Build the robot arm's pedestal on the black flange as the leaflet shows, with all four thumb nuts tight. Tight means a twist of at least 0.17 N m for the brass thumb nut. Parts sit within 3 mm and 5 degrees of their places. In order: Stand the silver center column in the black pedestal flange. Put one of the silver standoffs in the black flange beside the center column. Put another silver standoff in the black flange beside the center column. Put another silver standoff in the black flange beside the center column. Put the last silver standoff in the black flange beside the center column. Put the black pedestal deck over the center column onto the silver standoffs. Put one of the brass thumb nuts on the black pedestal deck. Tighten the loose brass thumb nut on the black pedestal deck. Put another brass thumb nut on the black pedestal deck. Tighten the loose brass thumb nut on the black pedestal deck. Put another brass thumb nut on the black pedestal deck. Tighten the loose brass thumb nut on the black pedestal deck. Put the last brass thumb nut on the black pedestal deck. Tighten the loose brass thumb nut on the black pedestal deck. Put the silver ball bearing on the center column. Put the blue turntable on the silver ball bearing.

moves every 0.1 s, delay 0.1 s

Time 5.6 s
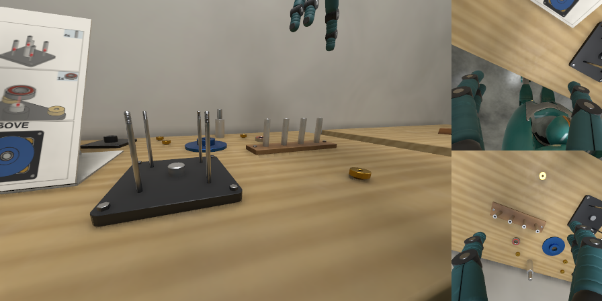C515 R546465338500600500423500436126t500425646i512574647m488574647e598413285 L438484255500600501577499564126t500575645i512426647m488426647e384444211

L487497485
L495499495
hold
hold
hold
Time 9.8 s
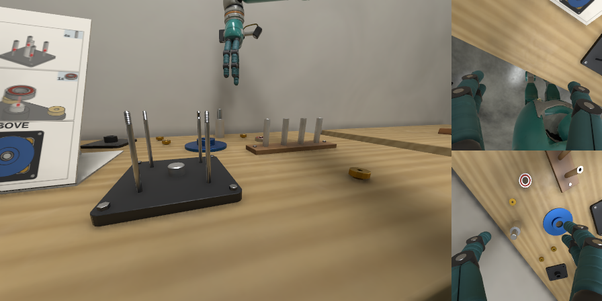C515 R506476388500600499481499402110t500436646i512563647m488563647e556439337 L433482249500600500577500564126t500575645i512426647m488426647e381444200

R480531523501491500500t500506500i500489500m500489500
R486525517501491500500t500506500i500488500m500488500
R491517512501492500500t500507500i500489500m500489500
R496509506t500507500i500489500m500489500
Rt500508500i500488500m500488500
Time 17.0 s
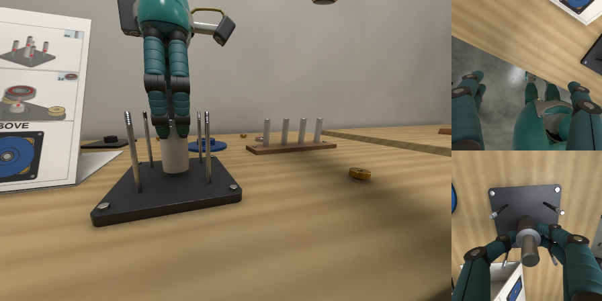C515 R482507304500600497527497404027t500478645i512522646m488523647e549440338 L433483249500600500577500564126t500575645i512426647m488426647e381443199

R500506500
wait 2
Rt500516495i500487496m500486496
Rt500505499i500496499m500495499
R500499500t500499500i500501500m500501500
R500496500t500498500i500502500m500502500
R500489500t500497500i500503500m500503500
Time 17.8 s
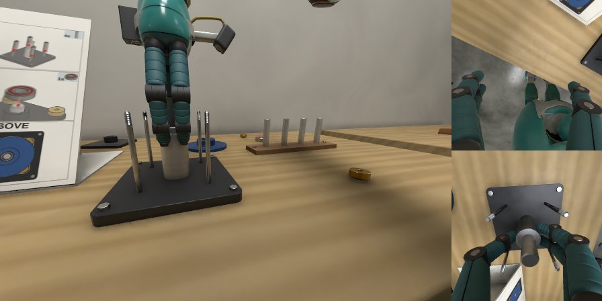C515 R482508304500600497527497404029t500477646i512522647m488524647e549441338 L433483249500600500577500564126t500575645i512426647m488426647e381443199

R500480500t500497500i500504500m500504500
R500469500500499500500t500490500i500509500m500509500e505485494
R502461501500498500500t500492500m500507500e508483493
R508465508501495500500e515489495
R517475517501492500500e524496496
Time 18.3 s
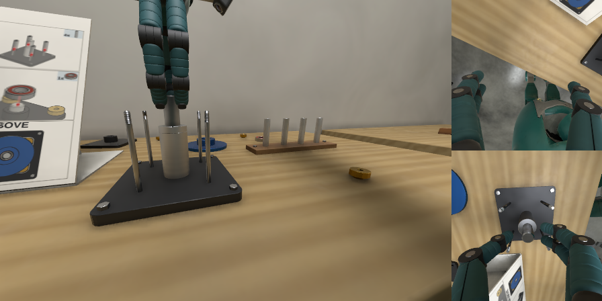C515 R482495304500600497529497404046t500468646i512531647m488532647e551435336 L433482249500600500577500564126t500575645i512426647m488426647e381443199

R528485529500490500500
R536492538500489500500
R540500542501488500500
R541506542501487500500
R541509541501487499500
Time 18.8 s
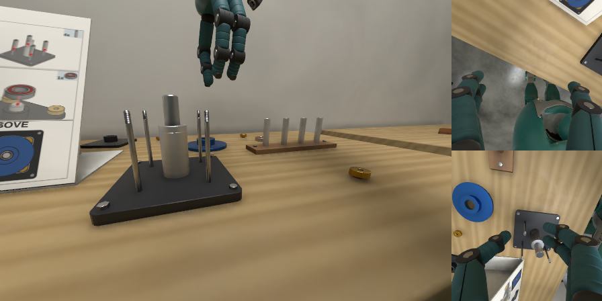C515 R498487320499600498546499411050t500466646i512533647m488533647e572438333 L433482249500600500577500564126t500575645i512426647m488426647e381443199

R540511541501487499500
R539513540501487500500
R538514537501488500500
R530514530501490500500
R521512522501491500500
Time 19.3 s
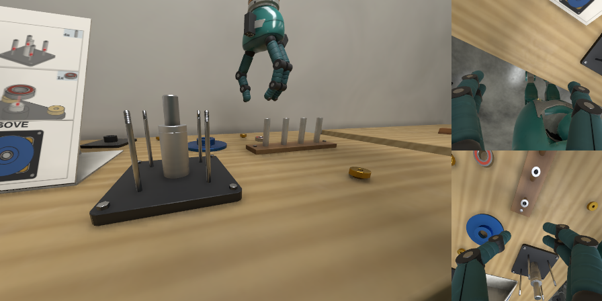C515 R520493342500600499566499425050t500466646i512533647m488533647e592445325 L433482249500600500577500564126t500575645i512426647m488426647e381443199

R510507511
R503502503
R500500500501500499500
hold
R499502500t500505500i500496500m500495500
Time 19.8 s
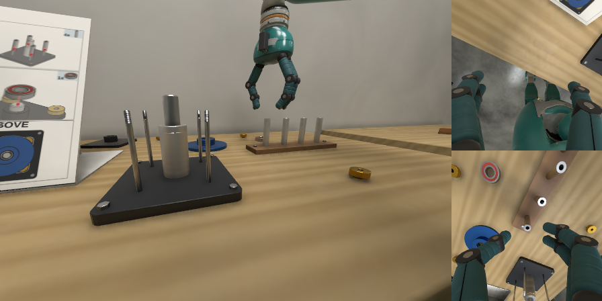C515 R526497348500600500572500430050t500466646i512533647m488533647e596446323 L433482249500600500577500564126t500575645i512426647m488426647e381443199

R499512500i500495500
R498524501t500506500i500495500m500494500
R499529501t500506500i500495500m500494500
R500527501t500505500i500495500m500494500
R500521500t500502500i500499500m500498500
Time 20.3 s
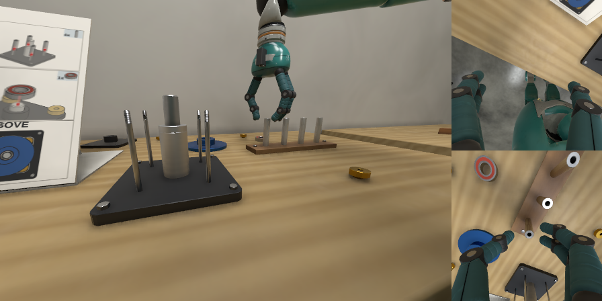C515 R526505348501600500572499430038t500472646i512528647m488527647e596447323 L433482249500600500577500564126t500575645i512426647m488426647e381443199

R500515500t500507498i500495499m500494499
R500509500t500501500i500498500m500499500
hold
Ri500499500m500501500
hold
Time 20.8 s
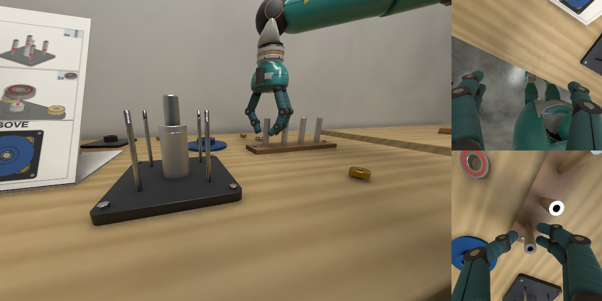C515 R526513348500600500572500430030t500476646i512523647m488523647e596448324 L433482249500600500577500564126t500575645i512426647m488426647e381443199

Rt500505500i500496500m500495500
Ri500495500
R500500499t500506500m500495500
Rt500505500i500495500m500495500
Rt500505500i500495500m500495500
Rt500505500i500495500m500495500
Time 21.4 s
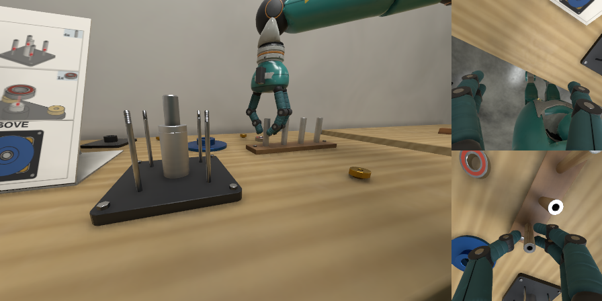C515 R526513348500600500572500430017t500483646i512518647m488517647e596448323 L433482249500600500577500564126t500575645i512426647m488426647e381443199

Rt500505500i500495500m500495500
Rt500505500i500495500m500494500
Rt500506500i500495500m500494500
Rt500500499i500495500m500500499
Rt500503498i500498499m500496498
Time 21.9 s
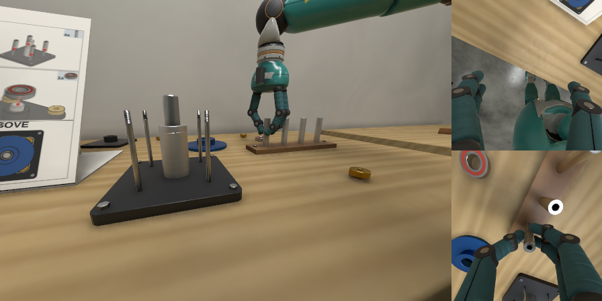C515 R526513348500600500572500430006t500488647i512512647m488512648e596448323 L433482249500600500577500564126t500575645i512426647m488426647e381443199

Rt500508496i500496498m500493497
Rt500513495i500494497m500490497
R500498500t500510496i500495498m500492497
R500490500
R499480500t500508497
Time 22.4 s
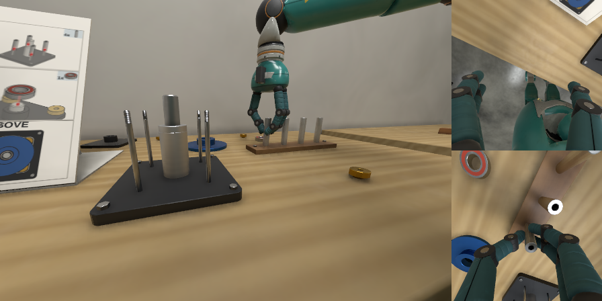C515 R526512348500600500572500430004t500490645i512511646m488512647e596448323 L433482249500600500577500564126t500575645i512426647m488426647e381443199

R497472499500499500500
R494467495499497500500
R484465485499495499500e488491506
R472467475499494498500
R464471469499493498500
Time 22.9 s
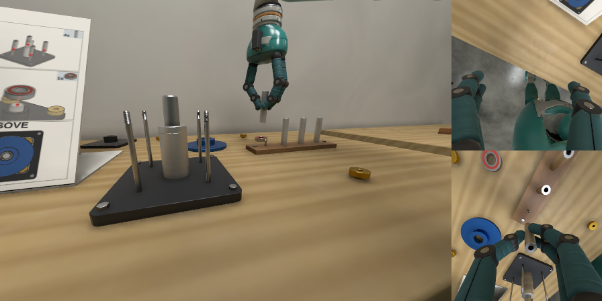C515 R520495343501600499575499434004t500490645i512510646m488511647e593446324 L433482249500600500577500564126t500575645i512426647m488426647e381443199

R461478466498493498500i500494497m500491496
R458481464498493499500i500495498m500492497
R458485464499493499500
R459491465499493498500e452486510
R462496468499493499500
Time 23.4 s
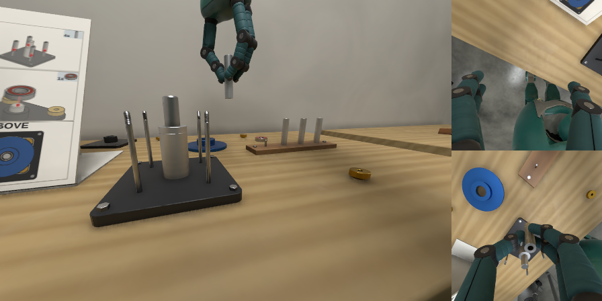C515 R498485324504600498583495445004t500490646i512510646m488511647e572439334 L433483249500600500577500564126t500575645i512426647m488426647e381443199

R473503478499495499500
R485508488499496500500
R495506495499498500500
R499502499
hold
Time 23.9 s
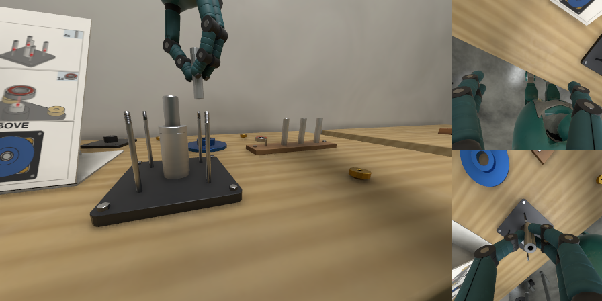C515 R488486316506600497587493451004t500490646i512510646m488511647e556436336 L433483249500600500577500564126t500575645i512426647m488426647e381443199

hold
R500504500501500503500
R501508501502500504500
R501508501502500503500
R500507500
R499508500
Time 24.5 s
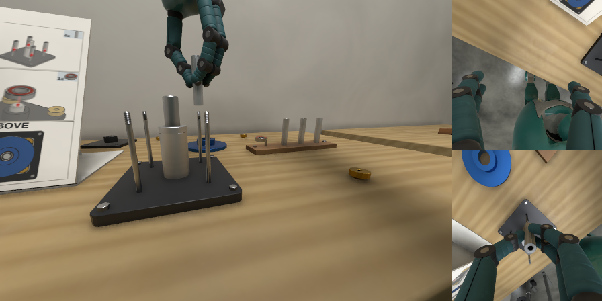C515 R488489316502600499587497451004t500490646i512510646m488511647e558437336 L433483249500600500577500564126t500575645i512426647m488426647e381443199

R500508500
R500507500
R500506500
hold
hold
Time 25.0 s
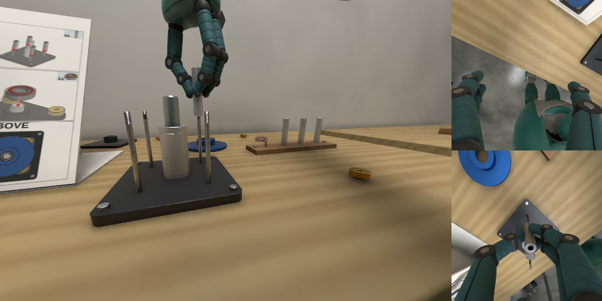C515 R488493316502600499587498451004t500490646i512510646m488511647e558439337 L433483249500600500577500564126t500575645i512426647m488426647e381443199

hold
R500512500
R500524500
R501528499
R500528499e499508503
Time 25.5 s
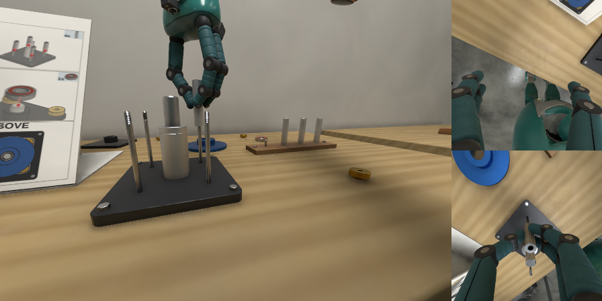C515 R488498316502600499587498451004t500490646i512510646m488511647e558441338 L433483249500600500577500564126t500575645i512426647m488426647e381443199

R500528500e498506502
R500526500t500509496i500495498m500491497
R500519500t500508496m500492497
R500512500
R500505500
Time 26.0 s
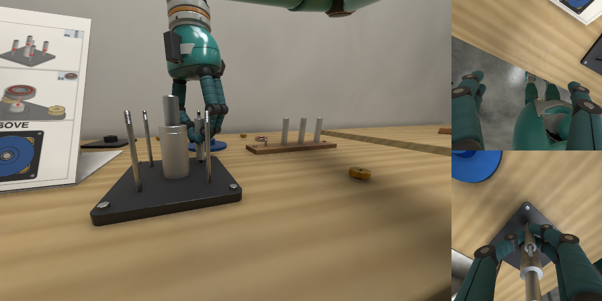C515 R488512316502600499587497451004t500490645i512510646m488511647e557445339 L433482249500600500577500564126t500575645i512426647m488426647e381443199

hold
Rt500509497m500491497
Rt500510496i500494497m500490496
Rt500508497i500495498m500492497
Rt500503499i500498500m500497499
R500500500t500499500i500501500m500501500
R500499500t500498500i500502500m500502500
R500496500t500497500i500504500m500503500
R500488500t500496500i500505500m500504500
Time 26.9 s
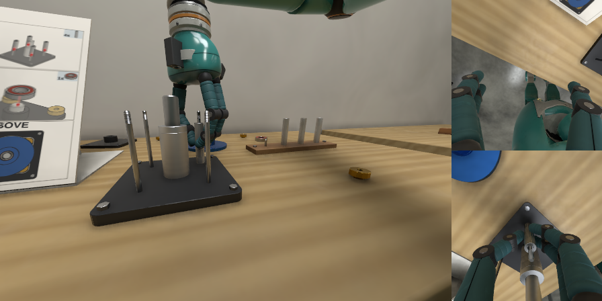C515 R488513316502600499587498451008t500488646i512512646m488513647e557446339 L433482249500600500577500564126t500575645i512426647m488426647e381443199

R500479500t500488499i500512500m500512499
R500468500i500510500m500510499
R501462500t500492500i500507500m500507500
R506469504500502500500m500502500
R513479510500503500500
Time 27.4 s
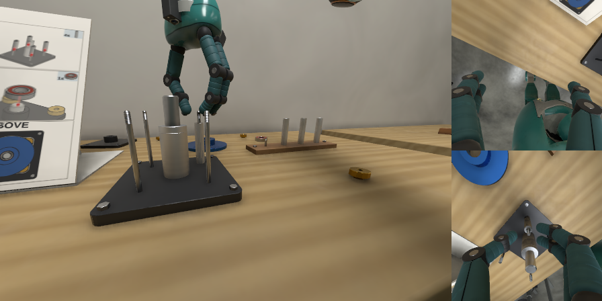C515 R488498316502600499587498451030t500476645i512523646m488523646e559441338 L433482249500600500577500564126t500575645i512426647m488426647e381443199

R527488520500504500500
R540494528500505500500
R548499533500507500500e553505483
R550501535500507500500
R549503534501507500500
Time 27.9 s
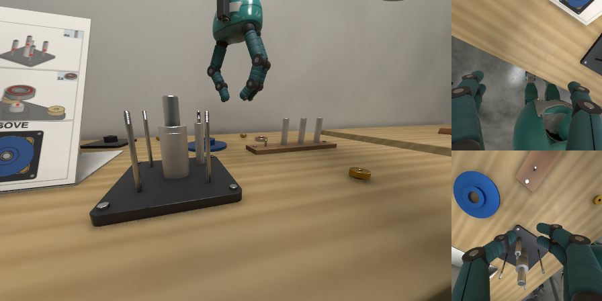C515 R507493330501600499582499442031t500475645i512523646m488523646e578442332 L433482249500600500577500564126t500575645i512426647m488426647e381443199

R548505534501507500500
R548505534500506500500
R546505533500506500500
R538505526501506500500
R528505519501505500500
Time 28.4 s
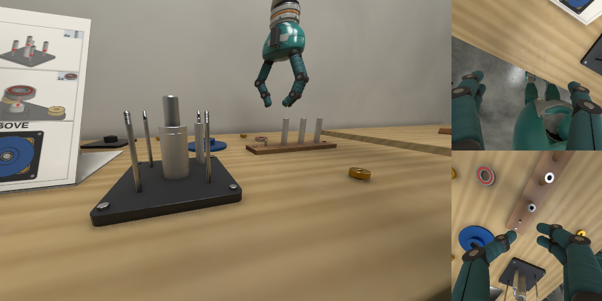C515 R533496348500600499574499433031t500475645i512523646m488523646e600446319 L433483249500600500577500564126t500575645i512426647m488426647e381443199

R514503510
R504501503
hold
hold
R499513500
R498526501
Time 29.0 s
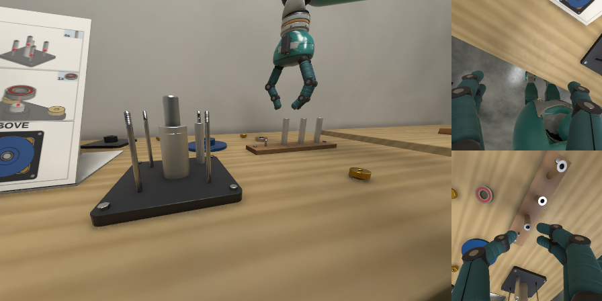C515 R539497351500600500572500430031t500475645i512523646m488523646e604447315 L433483249500600500577500564126t500575645i512426647m488426647e381443199

R499530501
R499527500
R500521500
R500515500
R500508500
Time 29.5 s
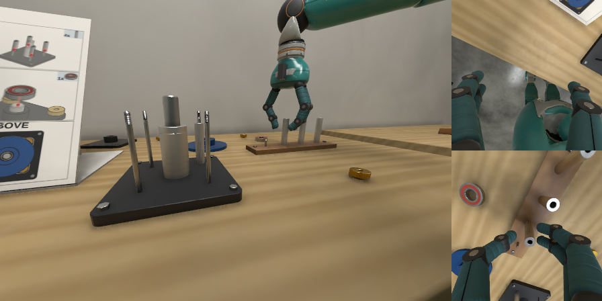C515 R538511352500600500572500430031t500476645i512523646m488523646e604447316 L433483249500600500577500564126t500575645i512426647m488426647e381443199

hold
hold
Rt500504500i500497500m500496500
R500500500t500505500i500496500
Rt500505500m500495500
Rt500505500i500496500m500495500
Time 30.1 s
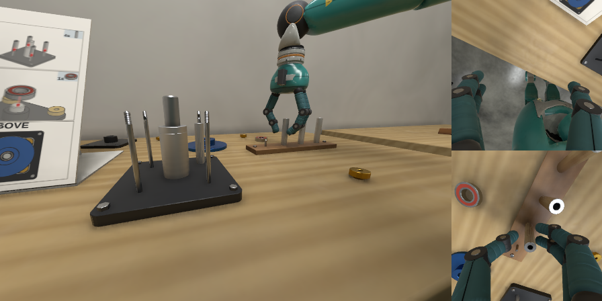C515 R538513352500600500572500430024t500479645i512521646m488520646e604447316 L433483249500600500577500564126t500575645i512426647m488426647e381443199

Rt500505500i500496500m500495500
Rt500505500i500496500m500495500
Rt500505500i500496500m500495500
Rt500505500i500496500m500495500
Rt500505500i500496500m500495500
